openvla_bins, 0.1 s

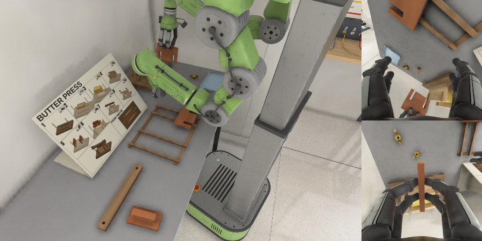R -65 -367 1194, -10 78 61, -43 52 -74, 5, tips 18 -11 145, 18 10 146, -18 10 146, -18 -11 146. L -53 -148 1093, 30 23 93, -93 30 22, 126, tips 19 72 147, 18 -71 147, -18 -72 147, -18 72 147. Base. Camera 819, 0 -68 -74

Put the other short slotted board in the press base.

126 122 132 132 128 125 0 128 128 128 128 128 128 128 128 128 128 128 128 129 132 128 119 123 121 255 128 128 128 128 128 128 128 128 128 128 128 128 128 128 128
